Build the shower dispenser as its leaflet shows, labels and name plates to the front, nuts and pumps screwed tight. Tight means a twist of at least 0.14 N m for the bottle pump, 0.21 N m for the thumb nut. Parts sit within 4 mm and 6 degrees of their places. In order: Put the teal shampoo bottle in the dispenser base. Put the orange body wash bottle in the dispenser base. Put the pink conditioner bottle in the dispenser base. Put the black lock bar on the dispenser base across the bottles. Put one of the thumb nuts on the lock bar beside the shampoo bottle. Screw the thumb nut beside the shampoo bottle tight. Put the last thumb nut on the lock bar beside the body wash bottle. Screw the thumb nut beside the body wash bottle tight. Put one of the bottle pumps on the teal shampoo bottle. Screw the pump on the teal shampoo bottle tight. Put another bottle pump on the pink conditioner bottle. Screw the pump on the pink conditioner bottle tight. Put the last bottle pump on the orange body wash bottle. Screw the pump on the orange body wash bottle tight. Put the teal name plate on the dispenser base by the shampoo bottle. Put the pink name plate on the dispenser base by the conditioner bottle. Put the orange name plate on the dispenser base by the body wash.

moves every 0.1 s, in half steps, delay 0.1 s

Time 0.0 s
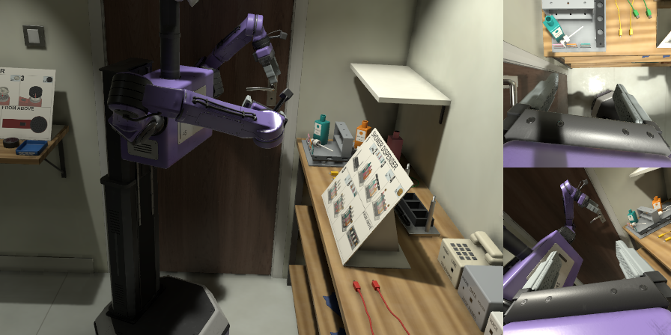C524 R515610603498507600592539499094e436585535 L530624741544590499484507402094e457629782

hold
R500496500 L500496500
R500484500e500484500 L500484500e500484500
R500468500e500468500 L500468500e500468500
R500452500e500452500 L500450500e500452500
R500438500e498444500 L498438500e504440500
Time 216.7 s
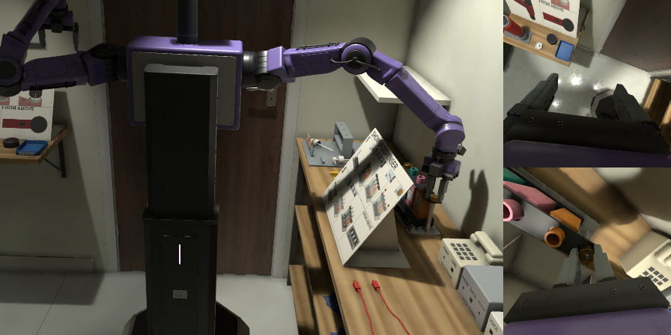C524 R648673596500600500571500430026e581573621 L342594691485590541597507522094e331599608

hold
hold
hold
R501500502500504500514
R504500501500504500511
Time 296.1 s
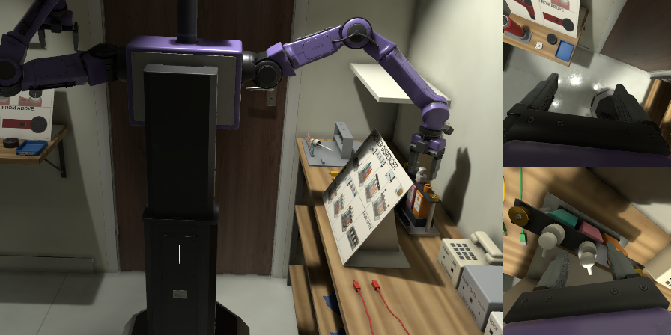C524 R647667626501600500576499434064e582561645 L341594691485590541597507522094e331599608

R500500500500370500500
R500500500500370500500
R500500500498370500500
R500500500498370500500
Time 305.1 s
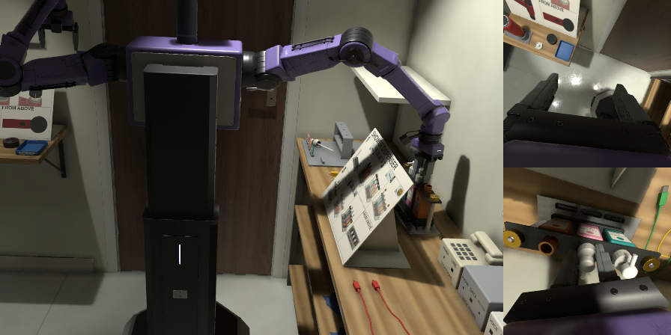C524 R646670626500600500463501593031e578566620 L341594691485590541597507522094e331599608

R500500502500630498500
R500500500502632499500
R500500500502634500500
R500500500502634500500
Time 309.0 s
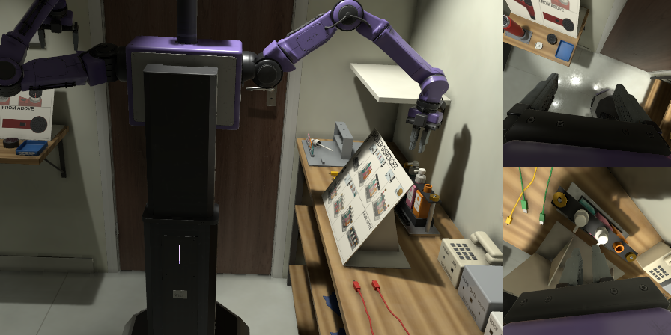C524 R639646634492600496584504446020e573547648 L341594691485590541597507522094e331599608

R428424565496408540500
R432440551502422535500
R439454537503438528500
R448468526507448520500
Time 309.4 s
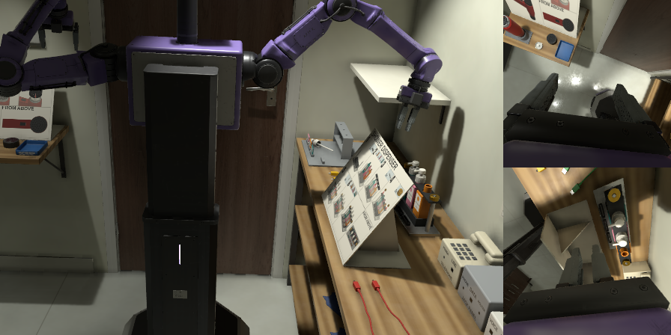C524 R628634644477596485597522493020e567541650 L341594691485590541597507522094e331599608

R451474523508454518500e479480462
R452476521508456518500e488498400
R449478522510452517500e496526340
R448478520513448514500e502554317
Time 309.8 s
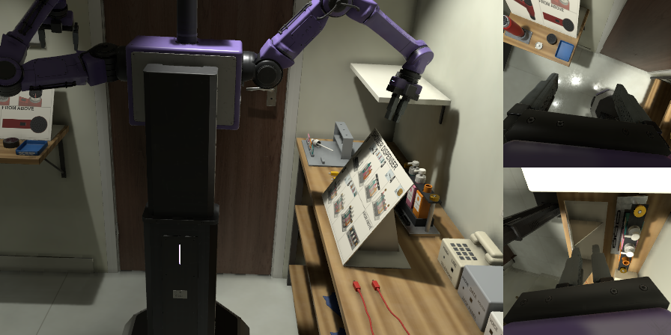C524 R620629649471594481592532521020e563537644 L341594691485590541597507522094e331599608

R448480520516444512500e504572334
R447480522516442510500e504580367
R436486534518428511500e503580396
R420492548524410512500e505584413
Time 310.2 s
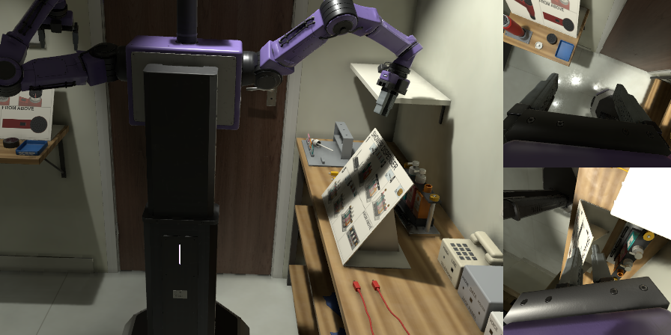C524 R611625652470593480578536551020e563546616 L341593691485590541597507522094e331599608

R413506567526392513500e517584440
R419522585526384511500e534582469
R432540601523384508500e554582505
R449554613519390505500e570580534
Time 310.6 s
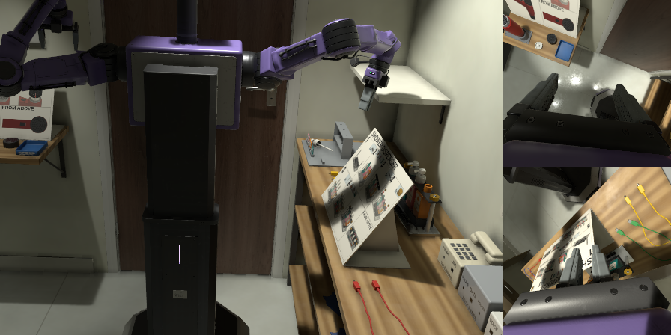C524 R599625660475594478544531584020e565560605 L341594691485590541597507522094e331599608

R464566621514398501500e578578560
R478572622509406496500e578574583
R488578623504416493500e573568596
R495582620500424490500e565564611
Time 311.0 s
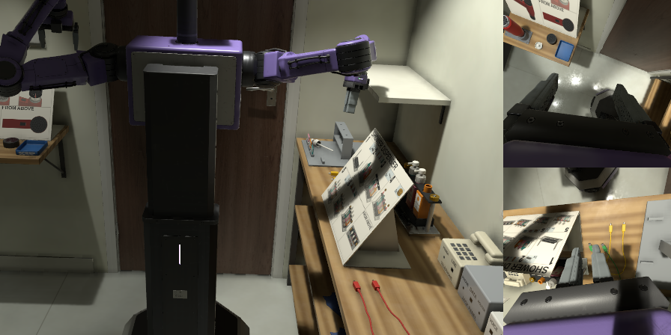C524 R591636680489596475479522595020e577573612 L341594691485590541597507522094e331599608

R502586618495432488500
R508588617491438487500
R511588616486438488500
R509588615483436492500
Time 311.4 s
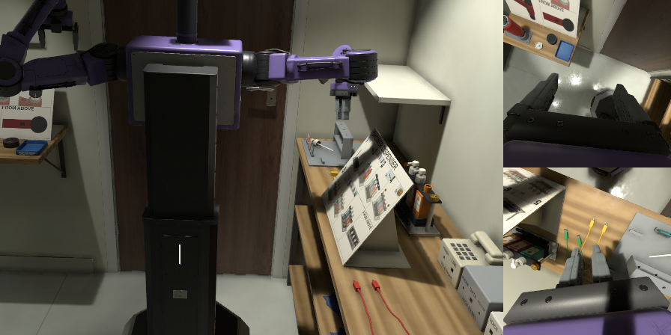C524 R591649699506596472444526578020e587583632 L341594691485590541597507522094e331599608

R502586616483428496500
R494584618482418500500
R485580620481408503500
R476576622482398506500
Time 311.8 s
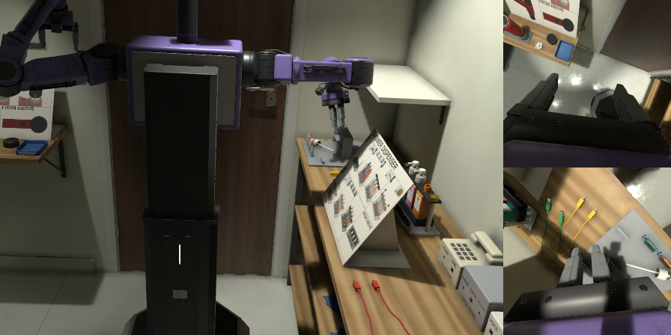C524 R592663719520593468419534548020e589594655 L341594691485590541597507522094e331599608

R468574620484392508500e467562601
R465574619485390509500
R465576615487396509500
R469576608492404506500
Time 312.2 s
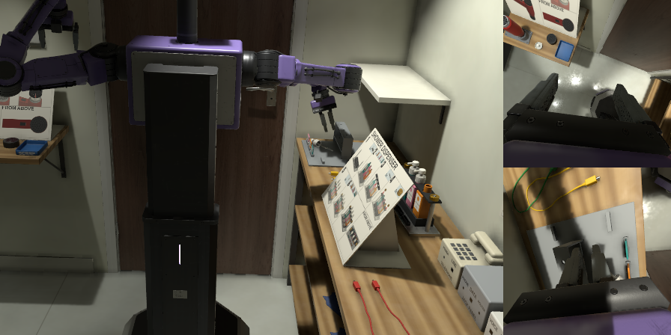C524 R587675739533591475406532491020e584604673 L341594691485590541597507522094e331599608

R476572591495422503500
R485560570500444502500
R491544545502466500500
R499526522502482500500
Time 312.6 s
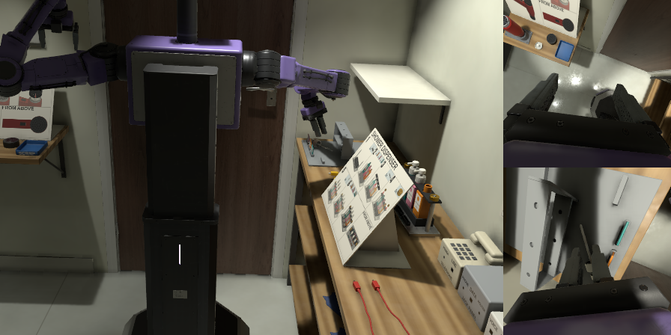C524 R582686755539591488419528448020e578611683 L341594691485590541597507522094e331599608

R501514506
hold
hold
hold
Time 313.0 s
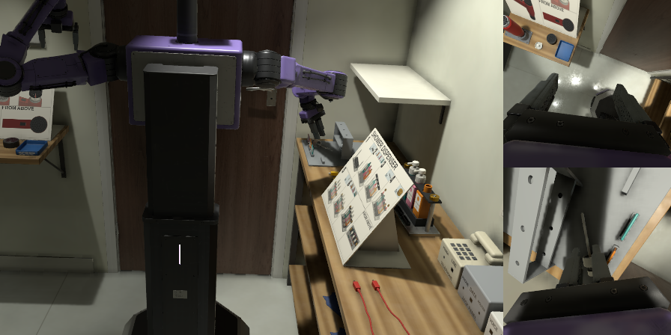C524 R582689758540591492424528442020e576612685 L341594691485590541597507522094e331599608

hold
R502502499500500500503
R507516496
R514530495500500500495
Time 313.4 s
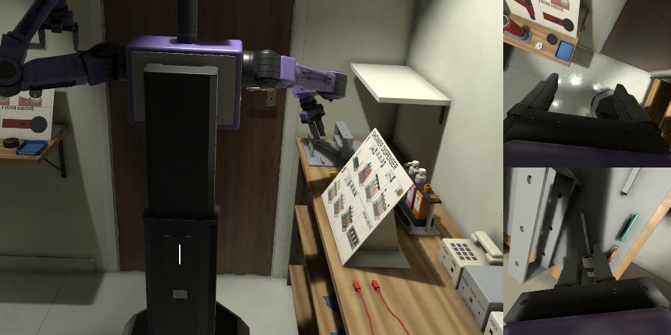C524 R582689758540591492424528442023e577612684 L341594691485590541597507522094e331599608

R518542494
R519544497e494520501
R516536496
R511528497
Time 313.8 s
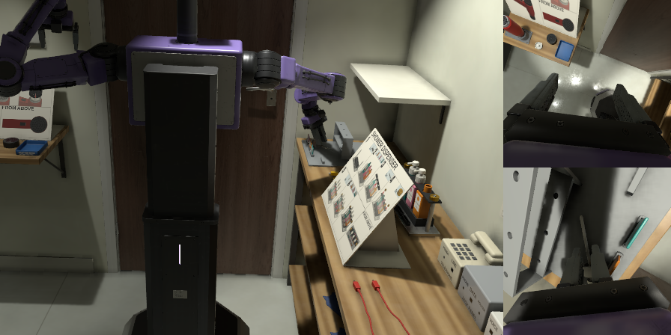C524 R585695757540591492424528442018e576614685 L341594691485590541597507522094e331599608

R509520498500500500500
R507516498
R504512499
hold
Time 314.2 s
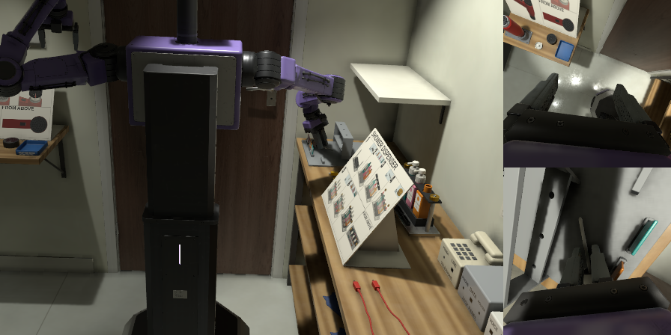C524 R586699757540591491424528442018e575616685 L341594691485590541597507522094e331599608

hold
hold
R500500500500500500482
hold
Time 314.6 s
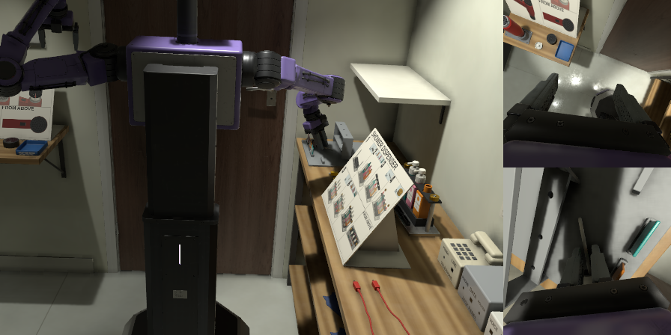C524 R587700757540591491424528442017e575616685 L341594691485590541597507522094e331599608

hold
hold
R500498500
R502492499
R505484497
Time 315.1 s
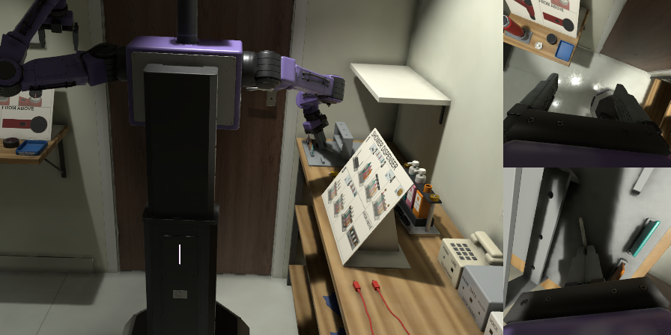C524 R587700757540591491424528442004e575616685 L341594691485590541597507522094e331599608

R512474493
R517466490
R519462488
R519464490
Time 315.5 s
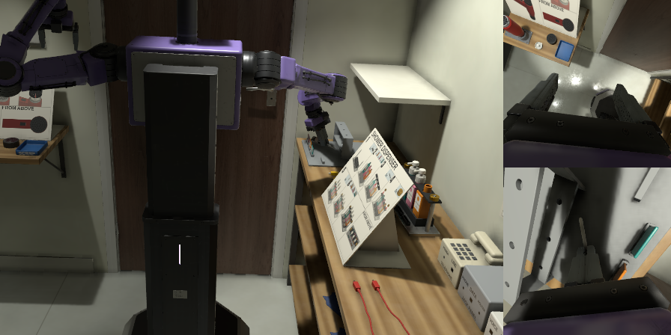C524 R589695756540591492424528442004e577614683 L341594691485590541597507522094e331599608

R512474493
R507486496
hold
hold
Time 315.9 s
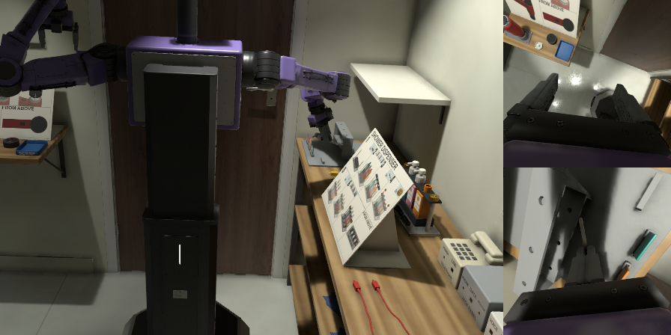C524 R591691754540591492424528442004e579611681 L341594691485590541597507522094e331599608

hold
R496486491503508503500
R491472477507512506500
R483464453509498506500
R478468429507476506500
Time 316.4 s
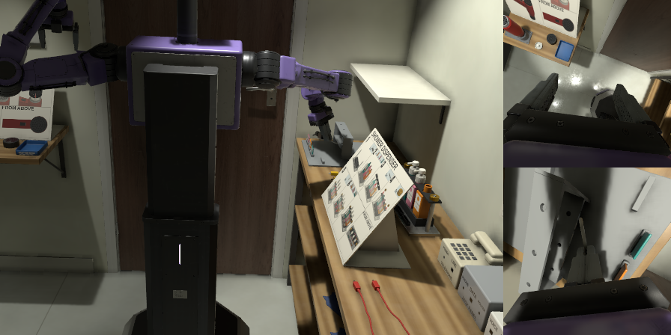C524 R590689753538592492421528445004e580610680 L341594691485590541597507522094e331599608

R490478405503452505500
R508488391499434506500
R531504390493418502500
R552518399490408500500
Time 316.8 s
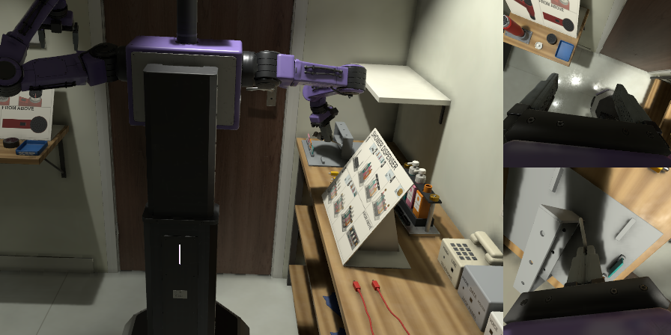C524 R589685738536593504438527427004e587601664 L341594691485590541597507522094e331599608

R571532421490406498500
R583540446493410496500e500456442
R576548469493424494500e500476473
R559550486493440494500
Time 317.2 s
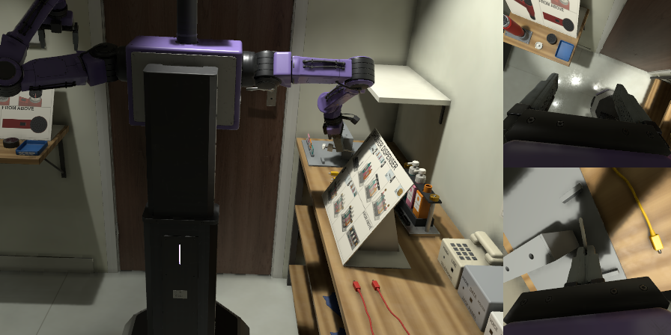C524 R601691726531593517482523404004e590592648 L341594691485590541597507522094e331599608

R534544494495462495500
R515536498497480497500
R504526499
R500518498
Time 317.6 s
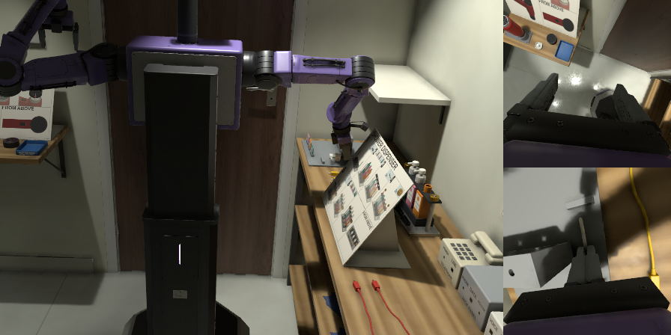C524 R606698724530593521504521402004e590592649 L341594691485590541597507522094e331599608

hold
R500504500
hold
hold
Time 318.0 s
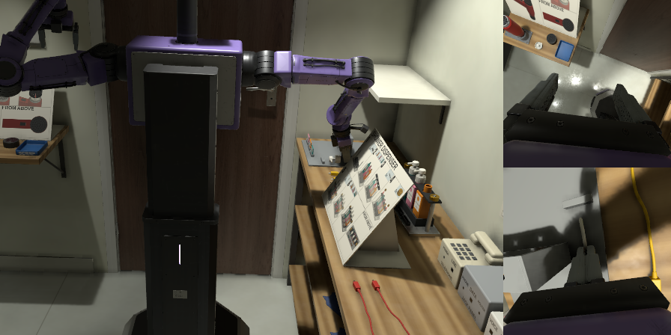C524 R606699724530593521504520402004e590593650 L341594691485590541597507522094e331599608

hold
R500500502513500499500
R500500502527500500500
R500500500535500500500
R500500500536500503514
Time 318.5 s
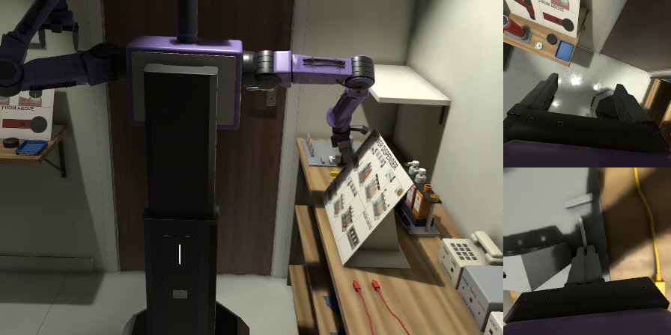C524 R607699725530591528504528404004e590592649 L341594691485590541597507522094e331599608

R498500500528500503508
R498500500
hold
R499498498
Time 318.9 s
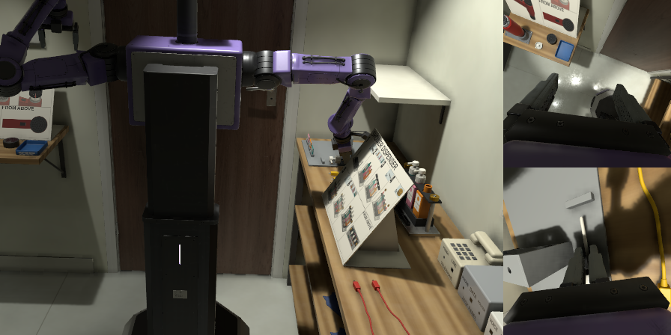C524 R606699725529586541504542409012e590590645 L341594691485590541597507522094e331599608

R497488495
R492478490498500500500
R487466485495500495500
R479462478490502489540
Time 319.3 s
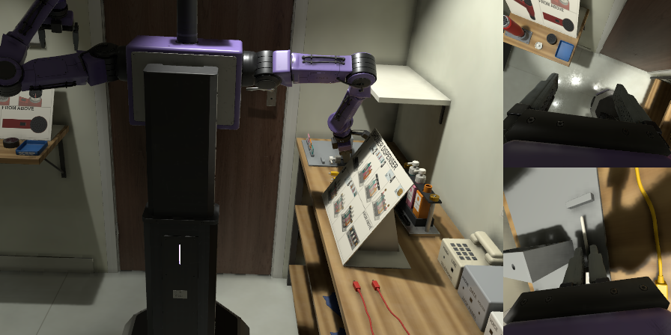C524 R606697724529586541504542409012e589589644 L341594691485590541597507522094e331599608

R464466479484504480540
R450472486478508472527
R447482499475508467500
R452492509472508464500
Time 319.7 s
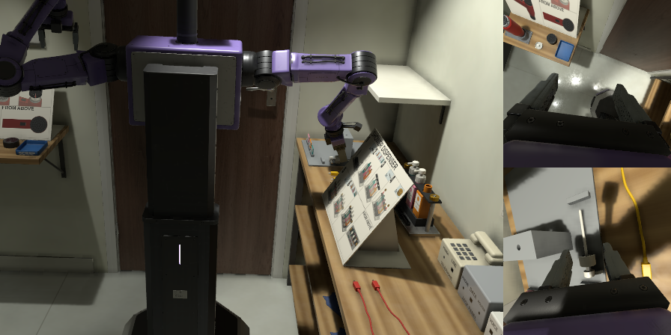C524 R600692720540586532506533406054e589587642 L341594691485590541597507522094e331599608

R460498511470508464500
R469500511467508465500
R473500510469508468500
R475502508470506472500
